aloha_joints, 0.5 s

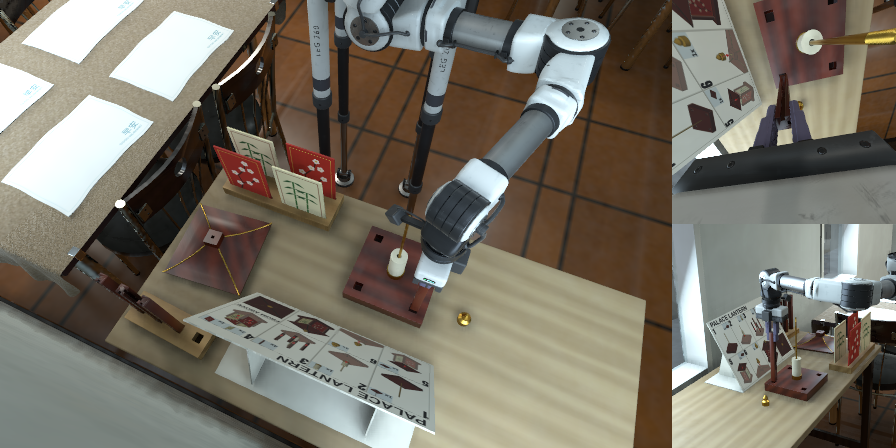R joints -76 98 90 107 82 88 70, 687 181 222, 0 0 -100, -98 19 0, 17. Torso joints 682. Base. Camera 995 98 929, -47 -12 -88, -21 98 -3
[-1.328, 1.716, 1.567, 1.874, 1.433, 1.529, 1.215, 0.16, 0.682, 0.000, 0.000, 0.000]

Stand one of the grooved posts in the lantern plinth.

[-1.321, 1.706, 1.581, 1.873, 1.447, 1.519, 1.218, 0.00, 0.682, 0.000, 0.000, 0.000]
